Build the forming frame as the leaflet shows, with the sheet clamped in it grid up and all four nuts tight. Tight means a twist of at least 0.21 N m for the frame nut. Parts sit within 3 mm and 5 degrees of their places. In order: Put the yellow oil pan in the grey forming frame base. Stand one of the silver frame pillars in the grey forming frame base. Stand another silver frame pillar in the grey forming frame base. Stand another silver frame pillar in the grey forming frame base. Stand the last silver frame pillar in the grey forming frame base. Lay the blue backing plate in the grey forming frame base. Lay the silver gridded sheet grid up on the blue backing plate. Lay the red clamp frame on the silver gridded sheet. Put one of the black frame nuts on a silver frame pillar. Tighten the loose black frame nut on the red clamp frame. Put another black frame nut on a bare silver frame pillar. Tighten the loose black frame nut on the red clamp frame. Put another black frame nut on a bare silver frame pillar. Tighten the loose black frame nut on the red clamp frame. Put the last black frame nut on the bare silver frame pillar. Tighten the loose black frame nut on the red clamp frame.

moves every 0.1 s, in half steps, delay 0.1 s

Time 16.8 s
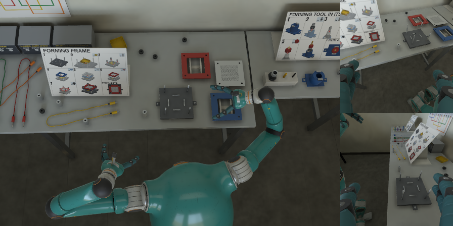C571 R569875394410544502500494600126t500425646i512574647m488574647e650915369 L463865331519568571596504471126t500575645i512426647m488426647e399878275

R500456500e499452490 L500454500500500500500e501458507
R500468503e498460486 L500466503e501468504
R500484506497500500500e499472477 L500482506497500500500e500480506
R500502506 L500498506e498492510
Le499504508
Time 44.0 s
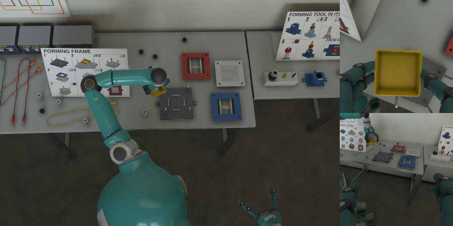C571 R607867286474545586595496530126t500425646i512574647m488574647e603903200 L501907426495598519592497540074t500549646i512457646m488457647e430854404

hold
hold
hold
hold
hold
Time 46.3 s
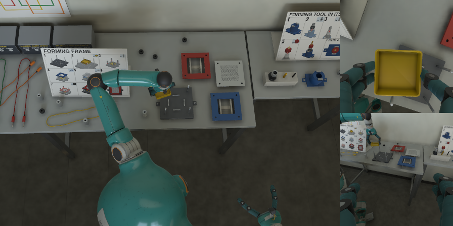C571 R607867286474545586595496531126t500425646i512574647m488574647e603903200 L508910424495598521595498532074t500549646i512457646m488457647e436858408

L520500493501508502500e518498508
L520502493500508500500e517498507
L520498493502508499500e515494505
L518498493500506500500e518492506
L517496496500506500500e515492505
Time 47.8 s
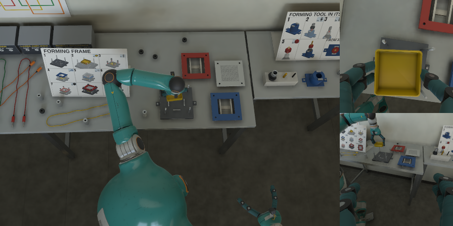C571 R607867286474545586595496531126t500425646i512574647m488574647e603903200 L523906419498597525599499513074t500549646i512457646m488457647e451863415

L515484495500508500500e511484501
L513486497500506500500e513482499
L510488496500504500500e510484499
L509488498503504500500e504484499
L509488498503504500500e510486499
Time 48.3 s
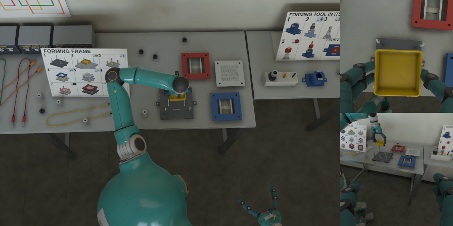C571 R607867286474545586595496531126t500425646i512574647m488574647e603903200 L526903418499597525600500507074t500549646i512457646m488457647e455858415

L506492498500504500500e504490499
L504490499e503488497
L504490499500502500500e502490499
L504492499e506496500
L503494500500502500500e504494499
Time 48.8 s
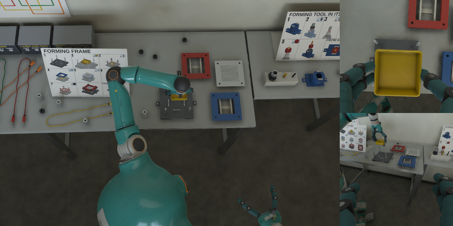C571 R607867286474545586595496531126t500425646i512574647m488574647e603903200 L528900417499597526600500504074t500549646i512457646m488457647e456855415

hold
L500498500
hold
hold
hold
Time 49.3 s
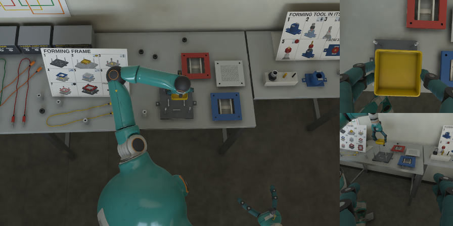C571 R607867286474545586595496531126t500425646i512574647m488574647e603903200 L528899417500597526600500503074t500549646i512457646m488457647e456854415

L502526499
L502554499
L500580500
L500596500
L499598498
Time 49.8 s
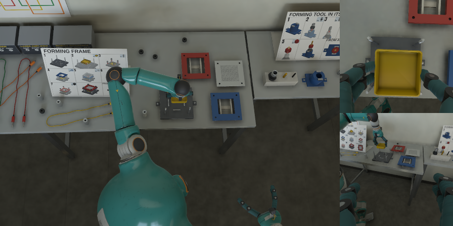C571 R607867286474545586595496531126t500425646i512574647m488574647e603903200 L529912418499597526600500503074t500549646i512457646m488457647e456857415

L499586498
L500562500
L500538500
L502516499
hold
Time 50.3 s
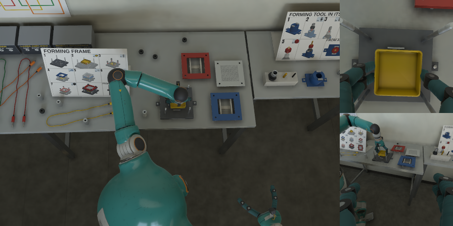C571 R607867286474545586595496531126t500425646i512574647m488574647e603903200 L528930418499596526600500503074t500549646i512457646m488457647e457863417

L500500500
hold
L498502501
L497508503500498500500
L494514505
L494518505
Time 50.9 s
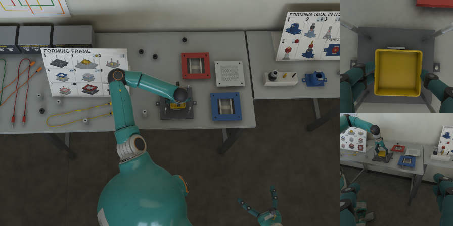C571 R607867286474545586595496531126t500425646i512574647m488574647e603903200 L528932418499596526600500503074t500549646i512457646m488457647e457864417

L494520505
L497518503
L498512501
L500510500
L500508500
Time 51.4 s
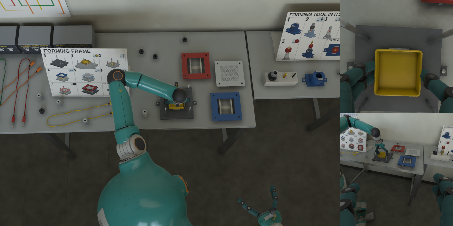C571 R607867286474545586595496531126t500425646i512574647m488574647e603903200 L527936419499596526600500503074t500549646i512457646m488457647e456865417

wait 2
Lt500487500i500511500m500511499
Lt500496500i500504500m500504500
Lt500501500i500499500m500499500
Lt500502500i500498500m500498500
Lt500503500i500497500m500497500
Lt500504500i500496500m500496500
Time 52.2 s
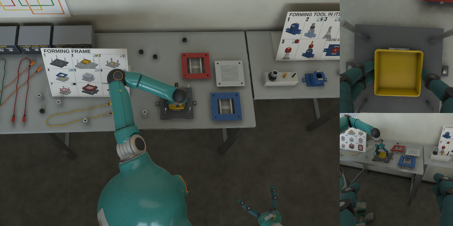C571 R607867286474545586595496531126t500425646i512574647m488574647e603903200 L527937419499596526600500503079t500551645i512455646m488456647e456865417

Lt500511500i500487500m500487500
Lt500509500i500486500m500486500
Lt500506500
hold
hold
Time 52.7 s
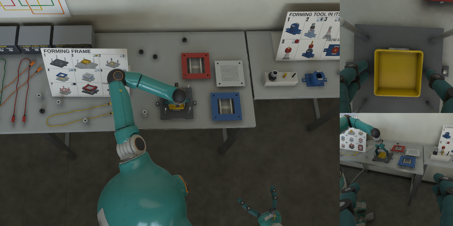C571 R607867286474545586595496531126t500425646i512574647m488574647e603903200 L527937419499596526600500503103t500561646i512441647m488441647e456865417

hold
hold
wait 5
L500496500
L500482500
L500462500
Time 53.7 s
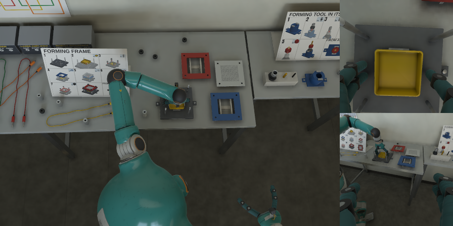C571 R607867286474545586595496531126t500425646i512574647m488574647e603903200 L527936419499596526600500503104t500561646i512440646m488441647e456865417

L500438500
L500420500
L500420500
L500434500e498474494
L500454500
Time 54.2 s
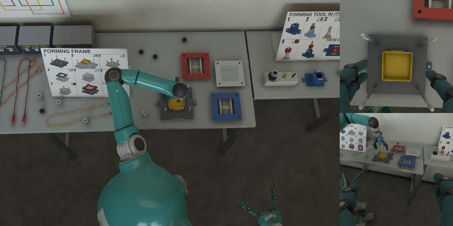C571 R607867286474545586595496531126t500425646i512574647m488574647e603903200 L527918419499596526600500503104t500561646i512440646m488440647e454858415

L500472500
L498488501
L498496501
L500500500
hold
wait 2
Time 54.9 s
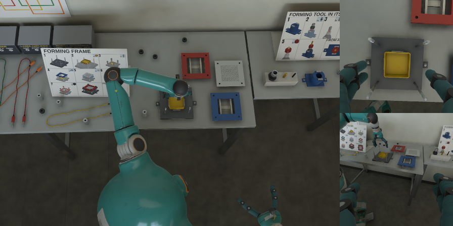C571 R607867286474545586595496531126t500425646i512574647m488574647e603903200 L527912419499597526600500504104t500561646i512440646m488440647e454856415

L500498500t500490500i500509500m500508500
Lt500487500i500513500m500511500
L500498500i500512500m500511500
Lt500494500i500512500m500511500
Lt500497500i500512500m500511500
Lt500496500i500512500m500512500
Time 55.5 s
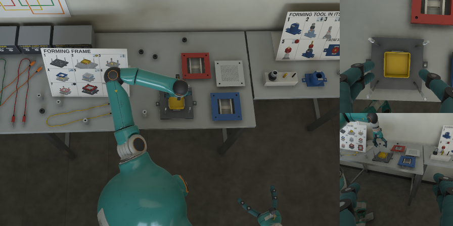C571 R607867286474545586595496531126t500425646i512574647m488574647e603903200 L527912419499597526600500504077t500549646i512456646m488454647e454856414

Lt500493500i500512500m500512500
Lt500491500i500505500m500511500 B500500501
Lt500491500i500505500m500505500 B500500507
Lt500489500i500503500m500504500 B500500518
Lt500497499i500504499m500503499 B500500530
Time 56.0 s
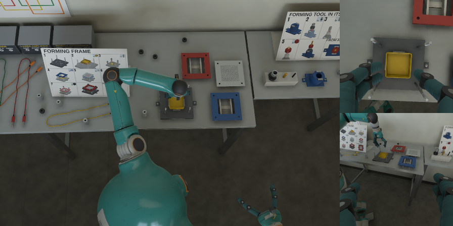C571 R607867287473545585595496532126t500425646i512574647m488574647e604903201 L525912419499597526600500505053t500538646i512468647m488468647e453856414

Lt500499500i500501500m500501500 B500500541
Lt500498500i500501500m500502500 B499500550
Lt500491499i500505500m500505499 B499500558
Lt500496500i500501500m500500499 B499500565
Li500499500m500499500 B500500571
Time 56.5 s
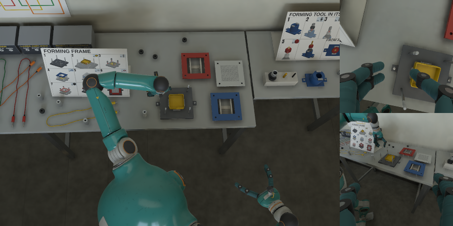C571 R603867308458545579587496549126t500425646i512574647m488574647e615903220 L499912422494597526597500523041t500531645i512472646m488472646e431856406

B500500574
B499500576
B499500578
B499500577
B499500572
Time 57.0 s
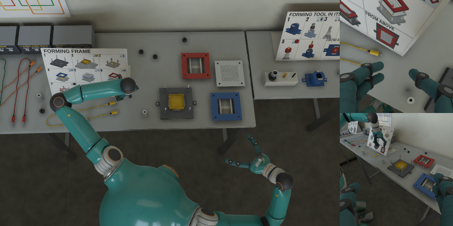C571 R590867338437545563570496572126t500425646i512574647m488574647e627903256 L457912418487597523587500550044t500531645i512470646m488470646e398856383

B499500567
B500500562
B500500554
B500500545
B499500535
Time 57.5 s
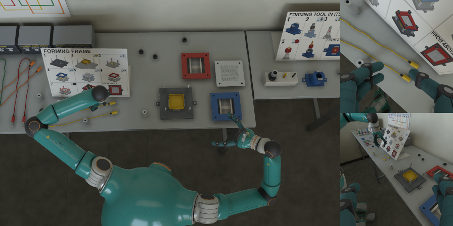C571 R574867359424545547551496586126t500425646i512574647m488574647e628903290 L426912405482597519572500569044t500531645i512470646m488470646e375856356

B499500524
B500500512
hold
hold
hold
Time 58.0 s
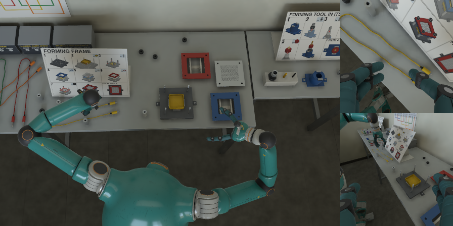C571 R569867364421545542546496589126t500425646i512574647m488574647e627903300 L418912401481597518568500573044t500531645i512470646m488470646e369856346

hold
L518502500500510500500
L540506500500522500500
L561510500500534500500
L574512500501542502500
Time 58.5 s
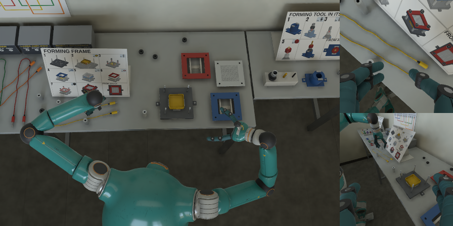C571 R569867364421545542546496589126t500425646i512574647m488574647e627903300 L424913401483597520576500565044t500531645i512470646m488470646e371857349

L581512499503546500500
L581514499502546499500
L579514500500546500500
L579514500500546500500
L581512501502546499500
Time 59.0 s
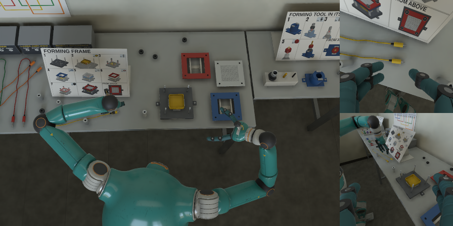C571 R569867364421545542546496589126t500425646i512574647m488574647e627903300 L446917401492596526596500527044t500531645i512470646m488470646e379867362

L582512500502546499500
L581514499500546500500
L581514501502544499500e551518538
L581512501502544499500
L579512500502546499500
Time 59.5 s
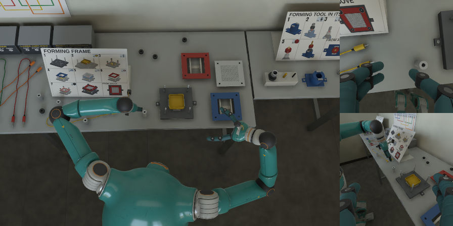C571 R569867364421545542546496589126t500425646i512574647m488574647e627903300 L469921402504596527599500484044t500531645i512470646m488470646e393874374

L574514500502542499500
L564516500500534500500
L537522500500522500500
L513524499
L500516500
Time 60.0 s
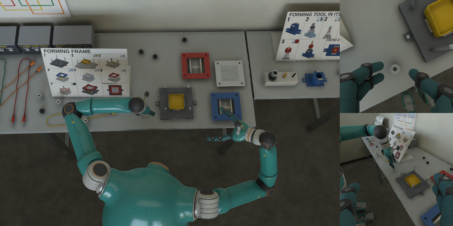C571 R569867364421545542546496589126t500425646i512574647m488574647e627903300 L485926402512596525589501455044t500531645i512470646m488470646e405879381

hold
hold
hold
L500510500
L500518500
L500526500
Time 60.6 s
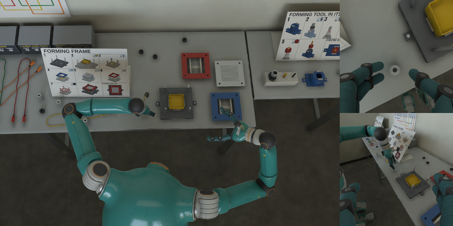C571 R569867364421545542546496589126t500425646i512574647m488574647e627903300 L485927402512596525589501455044t500531645i512470646m488470646e405881381

L500528500
L500530500
L500530500
L500524500
L500518500500498500500
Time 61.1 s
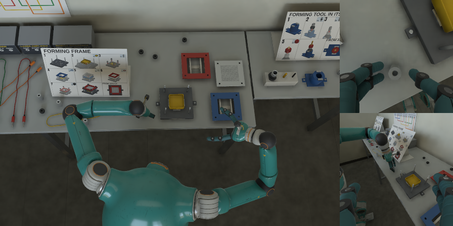C571 R569867364421545542546496589126t500425646i512574647m488574647e627903300 L485935402512596525589501455044t500531645i512470646m488470646e404885380

L502510499
hold
hold
hold
L498500501t500495500i500504500m500505500
hold
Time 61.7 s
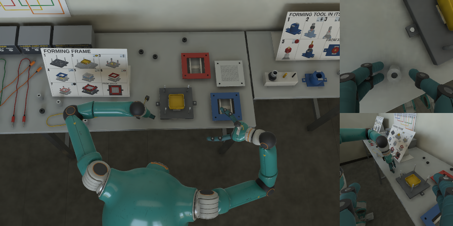C571 R569867364421545542546496589126t500425646i512574647m488574647e627903300 L485938402512596525590501456044t500531645i512470646m488471646e405886380

Lt500495500i500504500
Lt500495500i500504500m500505500
Lt500495500i500504500m500505500
Lt500495500i500504500
Lt500495500i500504500m500505500
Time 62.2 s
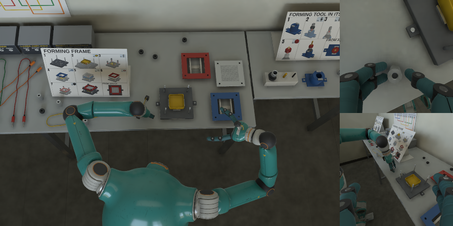C571 R569867364421545542546496589126t500425646i512574647m488574647e627903300 L485938402512596525590501456028t500523645i512476646m488478646e405886380

Lt500495500i500504500m500504500
Lt500495500i500504500m500504500
Lt500495500i500504500m500505500
Lt500495500i500504500
Lt500501500i500504500m500499500
